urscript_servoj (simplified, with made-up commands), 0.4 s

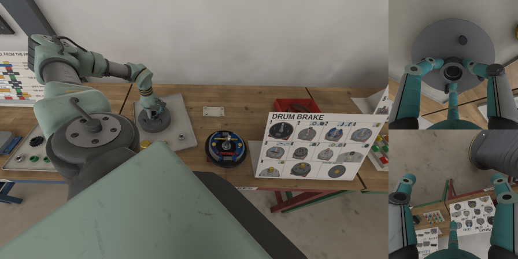R joints -11 122 25 109 -92 110 84, 363 -405 460, 0 0 -100, 0 100 0, 142, tips 0 -82 147, 71 41 147, -71 41 147. L joints 74 91 -111 91 -107 61 -149, 283 611 60, 0 0 -100, -68 -73 0, 42, tips 0 28 146, 25 -14 146, -27 -16 146. Torso joints 498. Base. Head 48 54. Camera 73 55 683, 39 44 -81, 74 -67 0
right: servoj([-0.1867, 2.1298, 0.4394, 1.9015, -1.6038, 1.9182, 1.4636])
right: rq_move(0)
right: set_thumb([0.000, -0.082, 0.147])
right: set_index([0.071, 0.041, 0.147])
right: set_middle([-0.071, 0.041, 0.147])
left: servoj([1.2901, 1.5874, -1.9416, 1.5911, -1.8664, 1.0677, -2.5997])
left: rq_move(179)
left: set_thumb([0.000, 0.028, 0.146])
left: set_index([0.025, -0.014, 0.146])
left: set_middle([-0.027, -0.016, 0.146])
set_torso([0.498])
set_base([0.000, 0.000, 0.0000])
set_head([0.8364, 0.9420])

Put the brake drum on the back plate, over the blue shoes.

right: servoj([-0.1763, 2.1213, 0.4308, 1.9030, -1.6098, 1.9227, 1.4566])
left: servoj([1.3121, 1.6248, -1.9016, 1.6315, -1.9062, 1.1390, -2.6179])
left: rq_move(206)
left: set_thumb([0.000, -0.011, 0.123])
left: set_index([-0.017, 0.010, 0.113])
left: set_middle([0.018, 0.010, 0.111])
